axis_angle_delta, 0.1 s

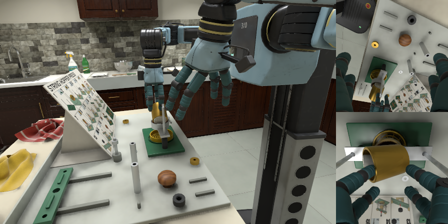R 422 6 166, 3 0 -100, -17 99 0, 39, tips 19 -28 131, 19 27 131, -19 27 131, -19 -27 131. L 315 279 250, 13 -22 -97, 85 52 0, 112, tips 18 66 131, 19 -66 131, -19 -66 131, -19 66 131. Base. Camera 398 680 377, -3 -94 -34, -100 5 -4

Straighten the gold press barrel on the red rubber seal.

right position: -0.1 0.2 0.1; gripper: 2.8; thumb: 0.0 0.6 -0.1; index: 0.0 -0.9 -0.2; middle: 0.0 -0.9 -0.2; ring: 0.0 0.8 -0.2
left position: 0.0 0.0 0.0; thumb: 0.0 0.0 0.0; index: 0.0 0.1 0.0; middle: 0.0 0.1 0.0; ring: 0.0 -0.1 0.0
base: 0.0 0.0 0.0
